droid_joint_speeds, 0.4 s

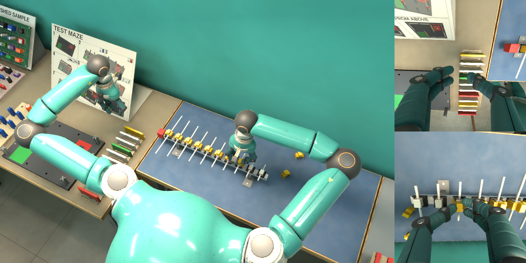R joints 128 53 -74 117 106 -88 -2, 407 -31 99, 0 5 -100, -8 100 5, 9, tips 0 -14 144, 12 11 145, -12 13 147. L joints 131 121 -82 115 -70 104 -68, 367 457 167, 0 0 -100, -3 -100 0, 24, tips 0 21 146, 12 -20 147, -12 -20 147. Torso joints 338. Base. Camera -244 -263 1262, 49 30 -82, 45 -89 -5

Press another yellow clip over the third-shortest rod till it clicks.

[0.07, 0.02, 0.00, -0.02, 0.08, -0.02, -0.02, 1.00, 0.000, 0.000, 0.000, 0.000, 0.000, 0.000, 0.000, 0.000, 0.000, 0.00, 0.01, 0.00, 0.00, 0.00, 0.00, 0.00, 0.81, 0.000, 0.000, 0.000, 0.000, 0.000, 0.000, 0.000, 0.000, 0.000, 0.000, 0.000, 0.000, 0.000]
